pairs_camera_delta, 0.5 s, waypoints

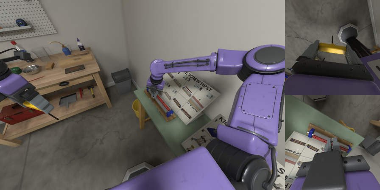R 75 2 634, 0 65 76, -92 -29 25, 8. L -360 35 333, 0 65 76, 97 20 -16, 83. Base. Camera 689, 0 -65 -76

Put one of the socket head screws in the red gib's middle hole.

R: position x=+23 y=-8 z=+46 rotation rx=-0.1 ry=-18.2 rz=-21.5 grip=-8 | L: position x=+0 y=+0 z=+0 grip=-10 | base forward=+0 left=+0 turn_left=+0.0
